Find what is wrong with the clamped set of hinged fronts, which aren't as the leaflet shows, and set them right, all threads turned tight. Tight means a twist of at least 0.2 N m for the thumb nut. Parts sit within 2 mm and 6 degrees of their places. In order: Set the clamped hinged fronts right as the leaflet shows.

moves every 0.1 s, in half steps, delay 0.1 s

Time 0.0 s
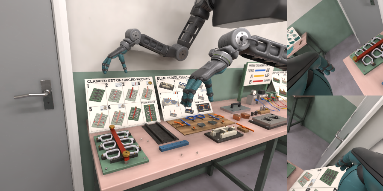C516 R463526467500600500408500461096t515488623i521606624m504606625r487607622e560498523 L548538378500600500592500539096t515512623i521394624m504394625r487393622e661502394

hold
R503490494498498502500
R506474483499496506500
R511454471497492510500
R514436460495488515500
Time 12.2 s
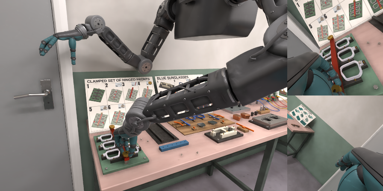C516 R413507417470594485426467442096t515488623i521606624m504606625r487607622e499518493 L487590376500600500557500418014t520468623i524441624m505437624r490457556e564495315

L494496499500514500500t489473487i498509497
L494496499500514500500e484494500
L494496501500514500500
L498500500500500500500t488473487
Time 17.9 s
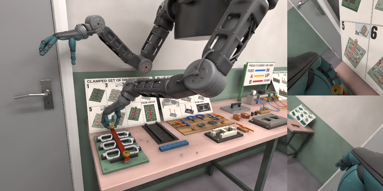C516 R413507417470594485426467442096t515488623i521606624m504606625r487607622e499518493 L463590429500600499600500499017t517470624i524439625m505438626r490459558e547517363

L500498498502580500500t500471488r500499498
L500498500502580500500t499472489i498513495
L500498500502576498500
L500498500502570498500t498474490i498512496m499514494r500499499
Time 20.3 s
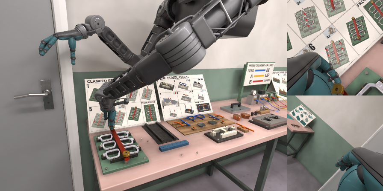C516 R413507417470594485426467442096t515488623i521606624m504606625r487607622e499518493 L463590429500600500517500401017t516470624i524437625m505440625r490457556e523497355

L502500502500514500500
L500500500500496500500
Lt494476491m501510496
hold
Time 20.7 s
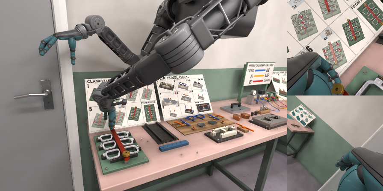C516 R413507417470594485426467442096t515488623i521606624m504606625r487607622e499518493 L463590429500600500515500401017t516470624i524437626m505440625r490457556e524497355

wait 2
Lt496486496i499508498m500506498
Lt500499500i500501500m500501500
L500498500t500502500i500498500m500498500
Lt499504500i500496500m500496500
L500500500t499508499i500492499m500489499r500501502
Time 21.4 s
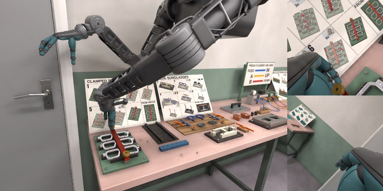C516 R413507417470594485426467442096t515488623i521606624m504606625r487607622e499518493 L463589429500600500515500401021t517472624i525435626m505438626r490457556e524497355

Lt499511499i499488499m501484499r500501505
Lt499507500i499492500m501489500r500503506
Li499497500m501496500r500502506
Lr500501505
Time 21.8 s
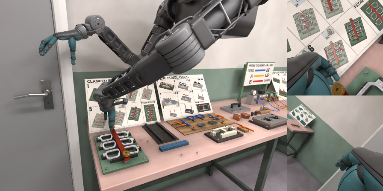C516 R413507417470594485426467442096t515488623i521606624m504606625r487607622e499518493 L463589429500600500515500401043t515482624i524424625m506424625r490460561e523497356

Li500501500
L500494500
L500484500r500500501
L500472500
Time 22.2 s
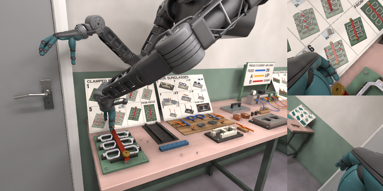C516 R413507417470594485426467442096t515488623i521606624m504606625r487607622e499518493 L463589429500600500515500401043t515482624i524425625m506424625r490460565e523496355

L500462500
L500458502
L500466500
L500476502
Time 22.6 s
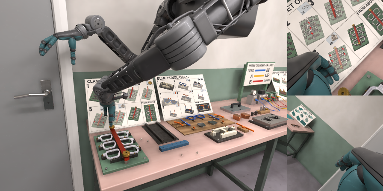C516 R413507417470594485426467442096t515488623i521606624m504606625r487607622e499518493 L463580429500600500515500401042t515482624i524425625m506424625r490460566e522493350

hold
hold
hold
Li500499500m500501500
Lt500506501i499492501m499510495
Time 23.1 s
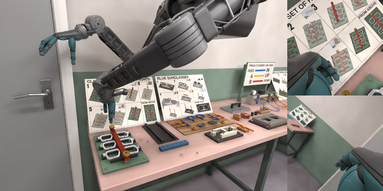C516 R413507417470594485426467442096t515488623i521606624m504606625r487607622e499518493 L463579429500600500515500401042t515482624i524425625m506425625r490460566e522492349

Lt500517502i496482502m499522482
Lt500524500i493475499m500529463
Lt500523498i494479497m501520458
Li495488497m501509474
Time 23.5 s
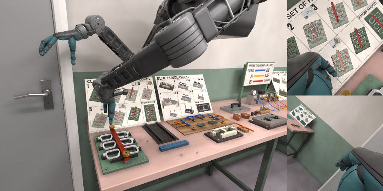C516 R413507417470594485426467442096t515488623i521606624m504606625r487607622e499518493 L463579429500600500515500401059t515502626i518402626m505453596r490460566e522492349

Lt500507498m501501488
Lm500500495
hold
hold
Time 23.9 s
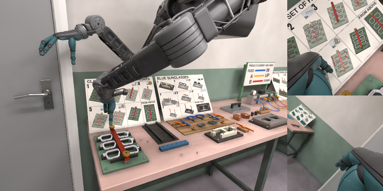C516 R413507417470594485426467442096t515488623i521606624m504606625r487607622e499518493 L463579429500600500515500401071t515512623i515396624m506456576r490460566e522492349

hold
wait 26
L504500498t500498501i500501501
L523506494t500484501i500512501e504496481
L547512489
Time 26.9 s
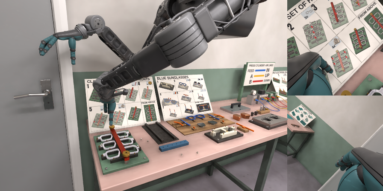C516 R413507417470594485426467442096t515488623i521606624m504606625r487607622e499518493 L464579429500600500515500401066t514509624i515400625m506456575r490460566e522492348

L573522483i500513495
L590532479t501495500i500512487
L604544475i501513483
L608554475t500501497i501510488e546516457
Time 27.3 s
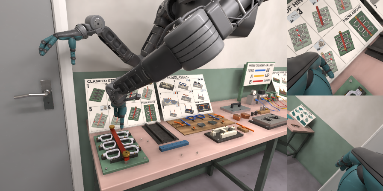C516 R413507417470594485426467442096t515488623i521606624m504606625r487607622e499518493 L481585425500600500515500401043t515495625i515420613m506456575r490460566e530494338

L598560478502502500500t500495494i501510495e543518469
L581560482t501489485i502510499
L553550487t501489484i502512500
L527534493t500491488i500505500
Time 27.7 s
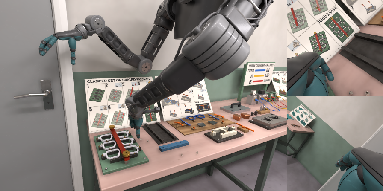C516 R413507417470594485426467442096t515488623i521606624m504606625r487607622e499518493 L499598421500600501514501401024t516484609i518434608m506456575r490460566e538498334

L508518497t500492495i500505500
Lt501489499
Lt501489500
Lt501494500
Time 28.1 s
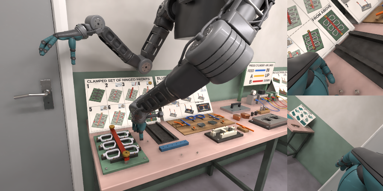C516 R413507417470594485426467442096t515488623i521606624m504606625r487607622e499518493 L499599421500600501514501401011t517472607i518437608m506456574r490460566e538499335

Lt500499498i501505498m500500499r500500499
L500500500t500499500i500500499m500500499r500500501
L500502500t500499500i500500499m500500501
L500510500500502498500t501494498i501504498m500500499r500499499
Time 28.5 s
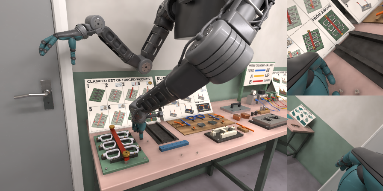C516 R413507417470594485426467442096t515488623i521606624m504606625r487607622e499518493 L499599421500600501514501401008t517471607i518438607m506456574r490460566e538499335

L500518500500504498500t501499500i500499501m500500501r500499500
L498522500498504500500
L500524502t500501501m500500501r500500501
L500520502
